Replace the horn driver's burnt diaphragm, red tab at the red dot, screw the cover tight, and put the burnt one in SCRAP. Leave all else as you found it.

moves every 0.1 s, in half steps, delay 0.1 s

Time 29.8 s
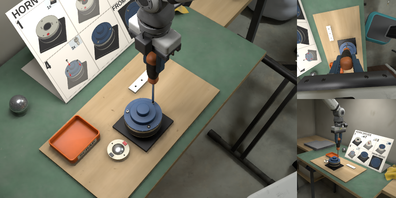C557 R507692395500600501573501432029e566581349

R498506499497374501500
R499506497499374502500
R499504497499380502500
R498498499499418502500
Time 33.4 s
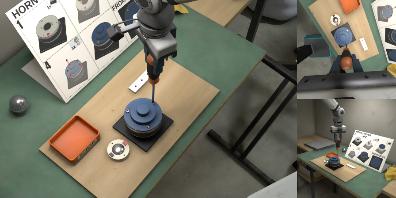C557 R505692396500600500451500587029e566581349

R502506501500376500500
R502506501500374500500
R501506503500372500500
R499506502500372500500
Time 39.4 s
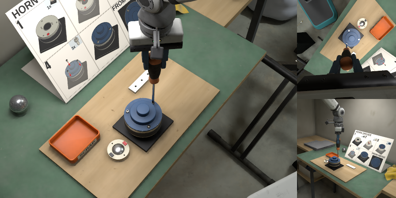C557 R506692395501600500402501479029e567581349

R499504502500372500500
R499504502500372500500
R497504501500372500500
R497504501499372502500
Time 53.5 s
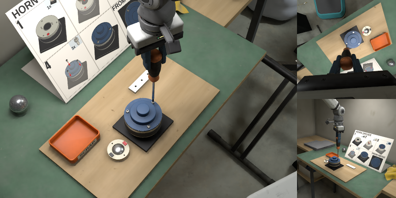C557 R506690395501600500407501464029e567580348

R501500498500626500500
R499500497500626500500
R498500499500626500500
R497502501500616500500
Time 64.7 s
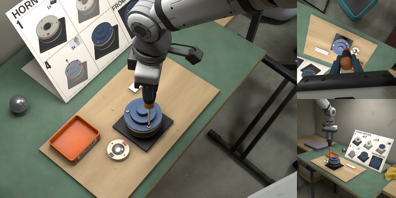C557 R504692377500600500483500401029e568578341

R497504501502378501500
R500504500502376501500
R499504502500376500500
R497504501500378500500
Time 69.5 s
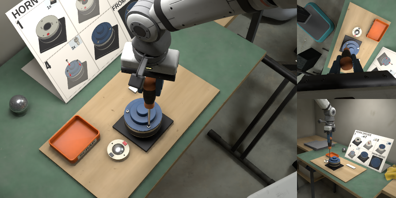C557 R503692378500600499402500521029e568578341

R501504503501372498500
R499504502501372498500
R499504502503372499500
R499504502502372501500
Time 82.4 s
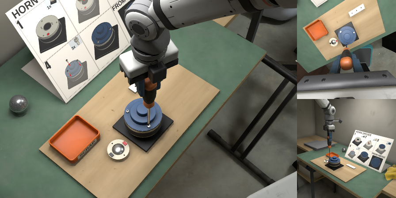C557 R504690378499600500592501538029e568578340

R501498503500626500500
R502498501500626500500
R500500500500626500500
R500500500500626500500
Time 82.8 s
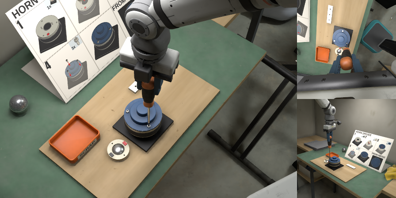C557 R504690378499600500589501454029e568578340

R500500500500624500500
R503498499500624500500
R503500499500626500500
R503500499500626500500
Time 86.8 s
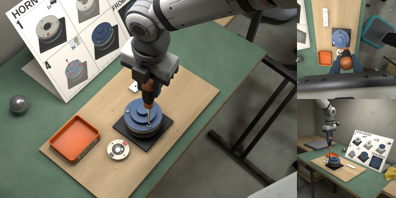C557 R504692378500600500592500460029e568578341

R501506498500374500500
R501504498500372500500
R501504498500380500500
R500496500500418500500
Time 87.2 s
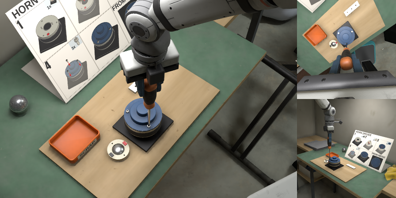C557 R504692379499600500590501544029e568578341

R500490500500470500500
R500488500500540500500
R500492500500594500500
R500496500500622500500
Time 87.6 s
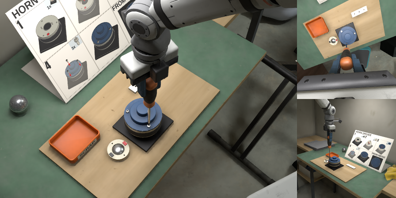C557 R504691379499600500583501556029e568578340

R499498502500626500500
R502500501500626500500
R502500501500624500500
R502500501500624500500
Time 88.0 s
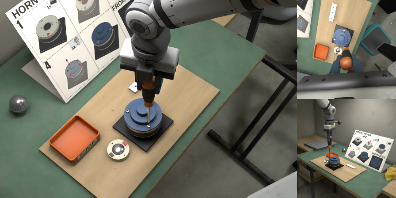C557 R504690378499600500593501464029e569578340

R502500501500626500500
R502500501500626500500
R501500498500626500500
R501498498500626500500
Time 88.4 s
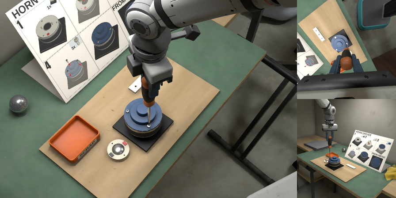C557 R504690378500600501533501406029e569578340

R501500498500626500500
R500500500500626500500
R500500500499626502500
R500498500499624502500
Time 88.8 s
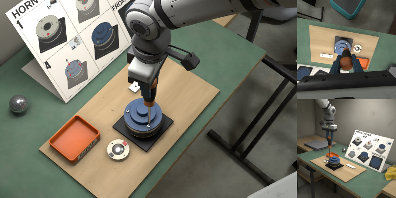C557 R504690377501600501449501414029e568578340

R501498498500624500500
R501498498500626500500
R498500499500626500500
R500500500500626500500
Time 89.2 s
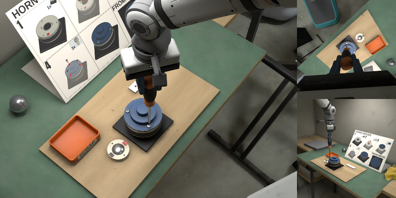C557 R503690377501600500404501472029e569578340

R500500500500626500500
R501500498500626500500
R501502498500618500500
R501504498500578500500
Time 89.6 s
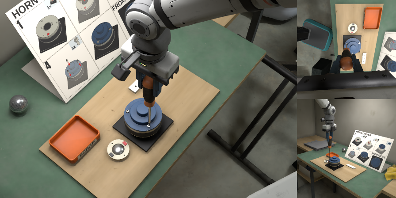C557 R503691378501600499423501564029e568578340

R500506500
R500508500
R500508500500500500500
hold
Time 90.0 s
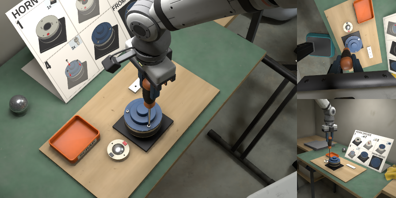C557 R503692378500600499440501580029e568578341

hold
R500504500500452500500
R500504500500404500500
R500504500500376500500
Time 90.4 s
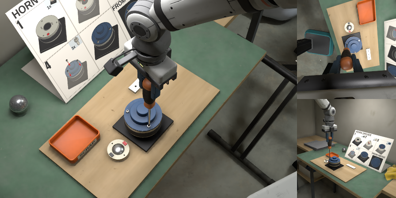C557 R503692378500600499426501568029e568578341

R499504502500372500500
R499504502500372500500
R501504503500372500500
R501504503500372500500
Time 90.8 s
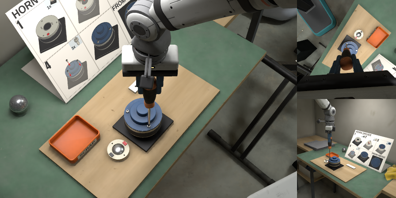C557 R503692378501600500400501499029e568578341

R501504503500372500500
R499506502502372501500
R499506502502372501500
R499506502502372501500
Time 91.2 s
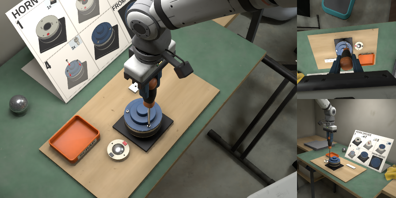C557 R504692377500600500445500416029e568578341

R497506501503374499500
R498506499503374499500
R498504499502372501500
R500504500500372500500
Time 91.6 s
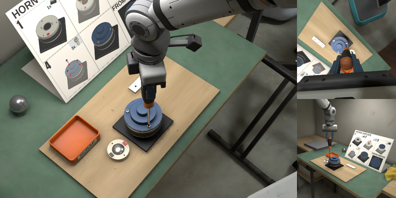C557 R504692377500600500518500402029e568578341

R500504500500372500500
R498504499500372500500
R498504499500372500500
R498504499500372500500
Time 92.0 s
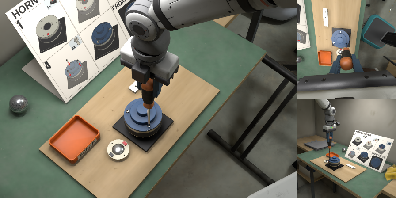C557 R504692378500600500592500460029e568578341

R501504498500372500500
R501504498500372500500
R501504498500380500500
R502496501500420500500
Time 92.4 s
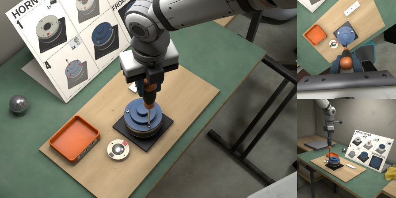C557 R504692378500600500590500544029e568578341

R502490501500472500500
R502488501500540500500
R500492500500592500500
R500498500500620500500
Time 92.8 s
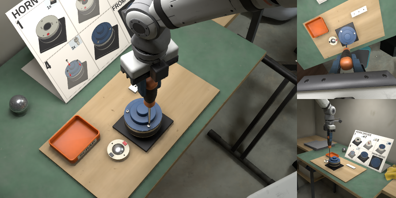C557 R504690379500600500583501556029e568578340

R499500502500626500500
R499500502500626500500
R499498502500626500500
R500500500500626500500
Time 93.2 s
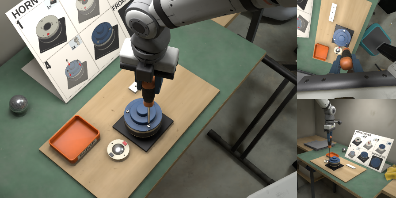C557 R504690378499600500597501475029e568578340

R502500501500626500500
R502500501500624500500
R500498500500624500500
R501498498500626500500
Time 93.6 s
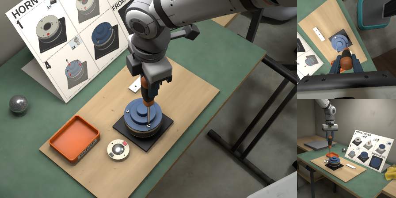C557 R504690378500600501533501406029e568578340

R501498498500626500500
R503500499500626500500
R503500499500626500500
R503500499500626500500
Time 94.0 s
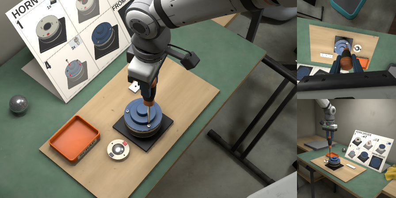C557 R503690377501600501449501414029e569578340

R501498498499626502500
R501498498499626502500
R501498498500626500500
R500498500500626500500
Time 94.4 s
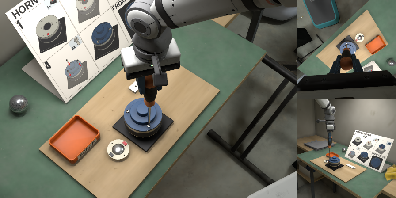C557 R503690377500600500401500483029e569577340

R498500499500626500500
R498500499500626500500
R498502499500616500500
R498504499500576500500
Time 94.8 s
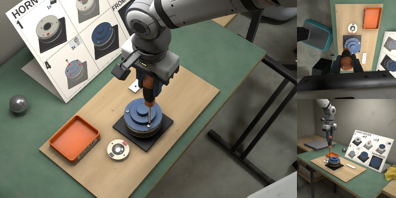C557 R503690378501600499424501564029e569578340

R500506500500532500500
R500508500
R501508498
R501506498
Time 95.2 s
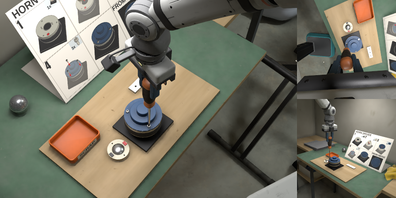C557 R503692378500600499441501580029e568578341

hold
R500504500500500500500
hold
hold
R502504501500452500500
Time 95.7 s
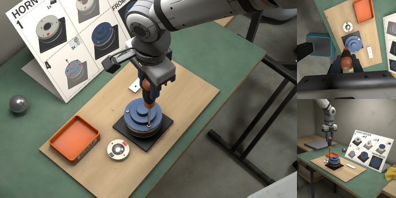C557 R503692378500600500441500581029e568578341

R502504501500404500500
R502504501500376500500
R502504501501374498500
R502504501501372498500
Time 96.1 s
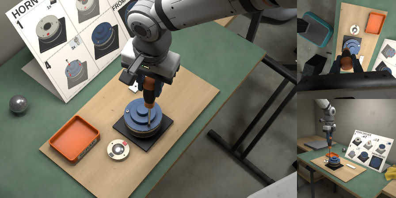C557 R503692378500600500409500541029e568578341

R501504503501372498500
R501504503501372498500
R499504502501372498500
R499504502501372498500
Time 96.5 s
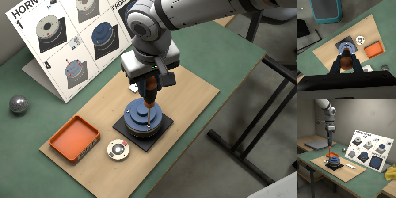C557 R503692377500600500415500447029e568578341

R499504502500372500500
R501504503500372500500
R499506502502374501500
R500506500502374501500
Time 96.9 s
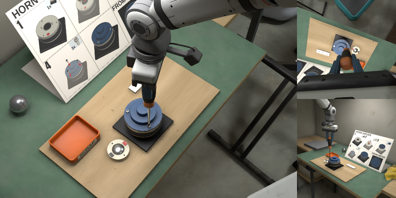C557 R504692377500600500486500401029e568578341

R498506499503372499500
R498504499501372498500
R497504501500372500500
R500504500500372500500
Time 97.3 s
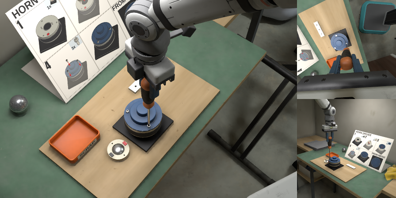C557 R504692377500600501558501418029e568578341

R500504500500372500500
R501504498502372501500
R500504500500372500500
R501504498500372500500
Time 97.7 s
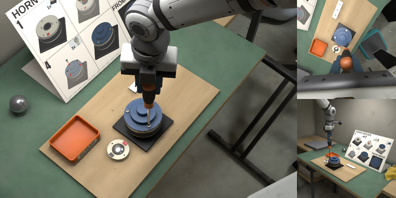C557 R504692378499600500600501502029e568578341

R500504500500380500500
R501496498500420500500
R500488500500472500500
R499488502500538500500
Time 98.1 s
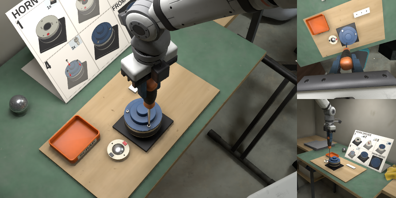C557 R504691379500600500577501564029e568578341

R500494500500588500500
R500500500500614500500
R500500500500618500500
R502500501500618500500
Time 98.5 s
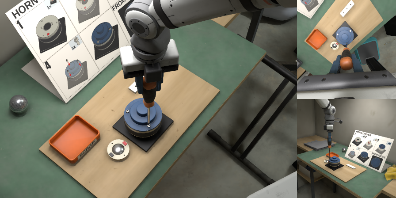C557 R504690378499600500598501520029e568578340

R502500501500618500500
R501502503500618500500
R500502500500610500500
R500504500500572500500
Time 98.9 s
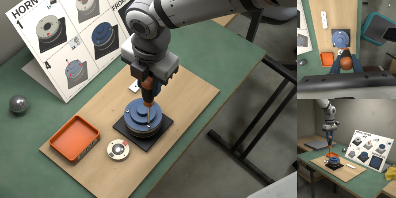C557 R504691378499600501576501435029e568578340

R500504500500530500500
R500508500500506500500
R500508500
R500508500
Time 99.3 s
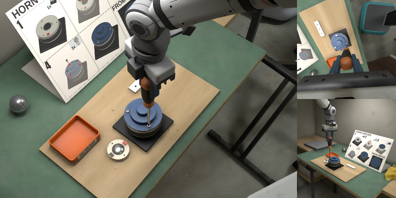C557 R504692378500600500559501419029e568578341

R500506500500500500500
hold
hold
hold
R500506500500468500500
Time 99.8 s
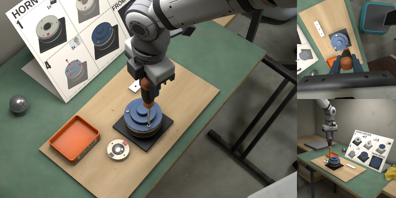C557 R504692378500600500559500419029e568578341

R500506500500436500500
R500506500500418500500
R501504498500422500500
R500494500500446500500
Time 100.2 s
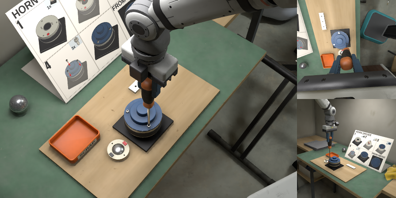C557 R504692378500600500582500443029e568578341

R500484500500484500500
R497476501500538500500
R495474497500584500500
R488474497500608500500
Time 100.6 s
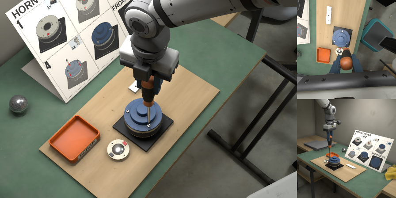C557 R504689378500600500589500454029e569577340

R482476495500614500500
R477484495500614500500
R472492496500614500500
R468498501500614500500
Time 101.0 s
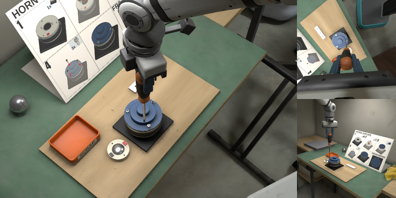C557 R501685377500600501533501405029e569577339

R467498507500614500500
R469500515500614500500
R471498522500614500500
R475500527499614502500
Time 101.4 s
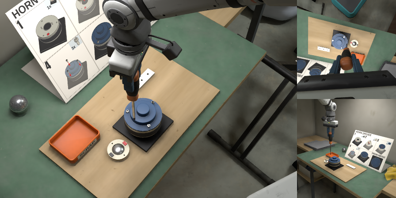C557 R493684378501600501456501410029e564580341

R480500530501614503500
R488502530500614500500
R493500529500614500500
R498502525500614500500
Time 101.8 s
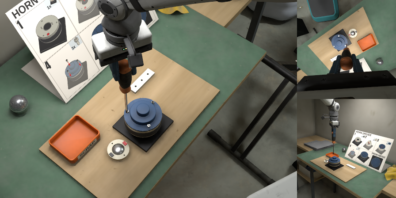C557 R489685384500600500405500468029e561582344

R503500521500614500500
R505500515500614500500
R503500509500608500500
R502500504502570501500
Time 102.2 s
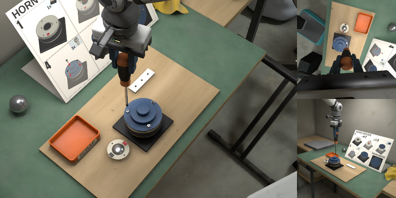C557 R489685389501600499411501545029e560583346

R500500500502530501500
hold
hold
hold
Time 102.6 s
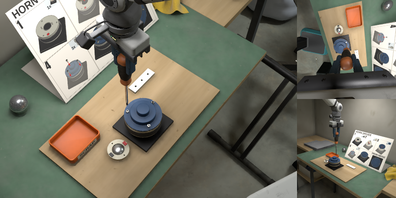C557 R489685390500600500429500571029e560583346

R501510498498500499500
R500522496
R499528497
R498524499
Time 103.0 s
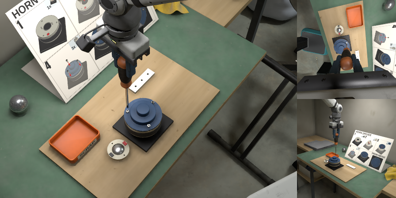C557 R489688389500600499429501571029e559584347

R500516500500502500500
R500510500
R500506500
R500506500
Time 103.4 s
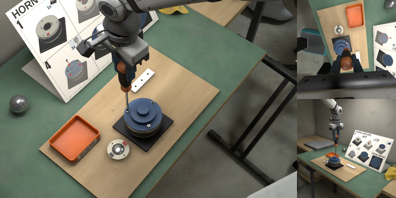C557 R489691389501600499430501571029e558585348

R500508500
R502508501
hold
hold
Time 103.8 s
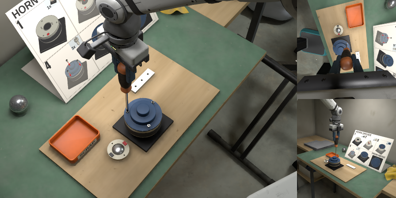C557 R489693389500600499430501571029e557586348

R501504498500452500500
R500504500500406500500
R500504500500380500500
R500506500500378500500
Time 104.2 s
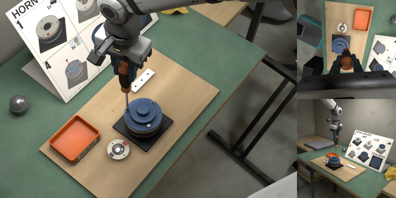C557 R489693389500600500408500538029e557585348

R500506500500378500500
R500506500500378500500
R499506502500378500500
R499506502500376500500
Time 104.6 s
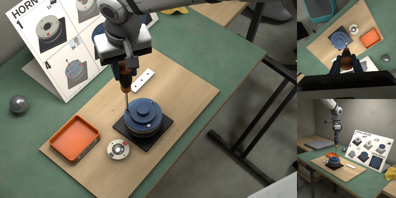C557 R489693388500600500410500457029e557586348

R498506499500376500500
R498506499500378500500
R498506499500378500500
R498506499500378500500
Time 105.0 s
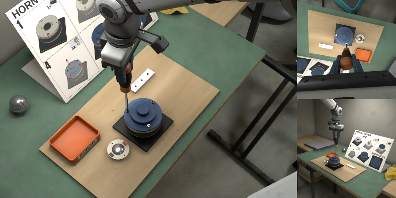C557 R490692388500600501471501404029e557586348

R498506499500376500500
R498506499500376500500
R498506499499378502500
R498506499499378502500
